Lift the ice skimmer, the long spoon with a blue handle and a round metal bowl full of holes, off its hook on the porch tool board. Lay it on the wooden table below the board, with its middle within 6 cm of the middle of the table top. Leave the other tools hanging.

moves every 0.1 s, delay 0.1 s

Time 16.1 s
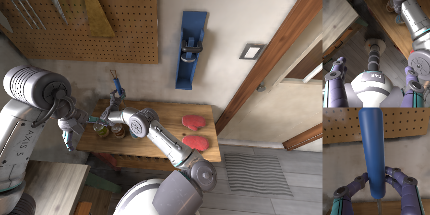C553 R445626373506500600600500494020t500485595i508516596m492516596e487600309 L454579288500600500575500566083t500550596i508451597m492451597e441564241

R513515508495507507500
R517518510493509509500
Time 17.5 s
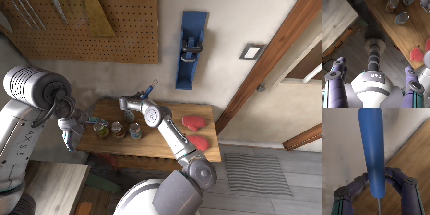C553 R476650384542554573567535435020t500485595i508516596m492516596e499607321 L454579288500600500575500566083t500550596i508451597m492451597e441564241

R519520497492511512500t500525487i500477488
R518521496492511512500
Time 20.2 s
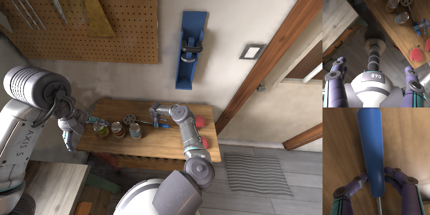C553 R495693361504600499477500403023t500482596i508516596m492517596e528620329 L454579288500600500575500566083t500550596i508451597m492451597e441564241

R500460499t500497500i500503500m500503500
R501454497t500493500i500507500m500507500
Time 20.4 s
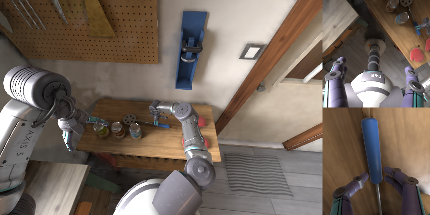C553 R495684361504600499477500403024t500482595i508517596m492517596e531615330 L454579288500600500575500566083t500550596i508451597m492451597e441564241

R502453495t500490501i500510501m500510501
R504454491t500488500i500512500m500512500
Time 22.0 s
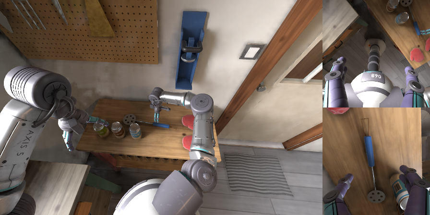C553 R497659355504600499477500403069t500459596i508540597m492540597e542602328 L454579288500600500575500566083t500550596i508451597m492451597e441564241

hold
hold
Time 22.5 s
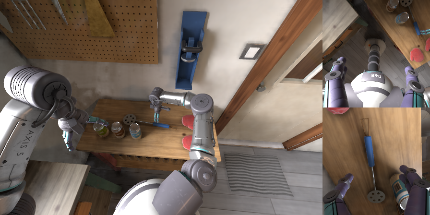C553 R497659355504600499476500403069t500459596i508540597m492540597e542602328 L454579288500600500575500566083t500550596i508451597m492451597e441564241

done
